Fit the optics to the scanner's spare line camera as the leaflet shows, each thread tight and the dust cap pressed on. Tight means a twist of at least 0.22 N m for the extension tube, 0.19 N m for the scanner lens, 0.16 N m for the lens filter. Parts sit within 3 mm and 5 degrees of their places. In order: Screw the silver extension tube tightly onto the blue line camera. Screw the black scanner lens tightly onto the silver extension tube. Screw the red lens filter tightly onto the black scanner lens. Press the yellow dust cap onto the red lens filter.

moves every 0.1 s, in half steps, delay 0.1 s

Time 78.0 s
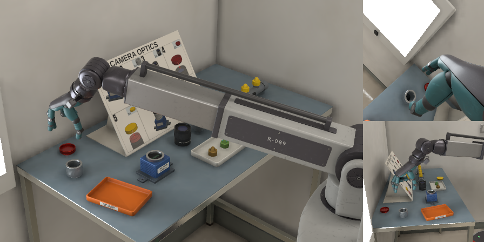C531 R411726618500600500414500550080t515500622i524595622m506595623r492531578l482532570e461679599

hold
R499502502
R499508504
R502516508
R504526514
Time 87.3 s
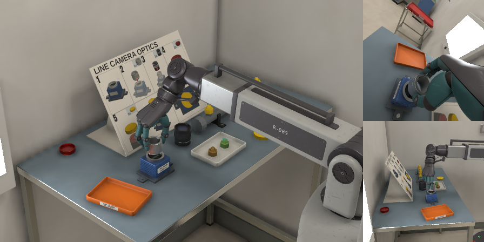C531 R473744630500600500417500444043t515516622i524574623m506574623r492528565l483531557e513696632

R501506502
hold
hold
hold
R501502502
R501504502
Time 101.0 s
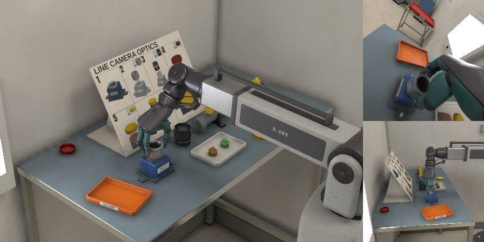C531 R474748630500600500418500443047t515513622i524574623m506575623r492532578l482532570e513699633

Rt500512499i499496500m500496499r500499498l501500499
Rt501519497i499493499m500493498r500499496l502499496
Rt501519496i499490498m500491497
Rt501520496i499488498m500488497r500499496l502499496
Ri499488498r500499496l502499496
Rr500499496l501499496
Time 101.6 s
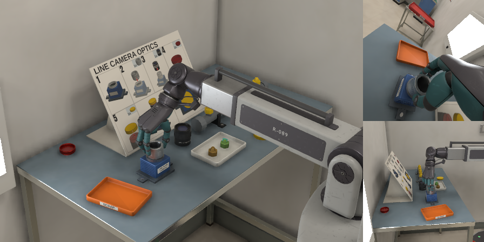C531 R474748630500600500418500443043t515515622i524573623m506573623r492531574l483531566e513699632

Rt502520496r500499496l501499496
Rr500499496
Rr500499496l500500498
R501500502500504500500
R501500502500510500500r500499496l500501499
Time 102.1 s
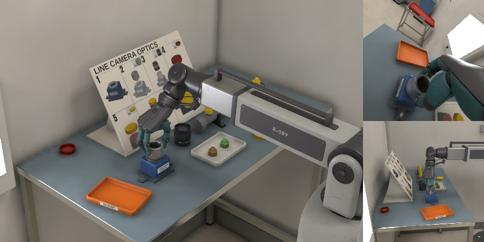C531 R474748630500600500418500443043t515515622i524573623m506573623r492529569l483530560e513699632

R501502502500514500500
R501502502500518500500r500500496l501501498
R501502502500524500500
R501504502500532500500
R501502502500536500500
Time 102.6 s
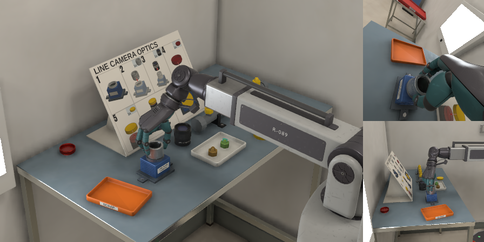C531 R474748630500600500409500459043t514515622i525573623m506573623r492528565l483531557e516699629

R501502502500536500500
R501502502500536500500
R501502502500536500500
R501502502500536500500t504520496r499501498
R501502502500536500500
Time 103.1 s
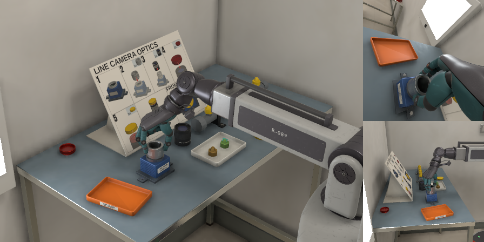C531 R474748630500600500400500492043t514516622i525573623m506573623r492528565l484531557e520699621

R501502502500536500500
R501502502502536499500
R500502500502536499500
R500504500500536500500
R500504500500536500500
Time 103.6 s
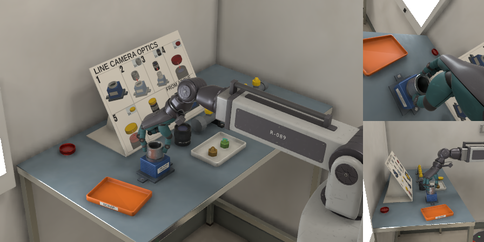C531 R474748631500600500404500527043t515515622i525573623m506573623r492529564l483531557e522699613

R500502500500536500500
R500502500500536500500
R500502500500538500500
R500502500500538500500
R500502500500536500500
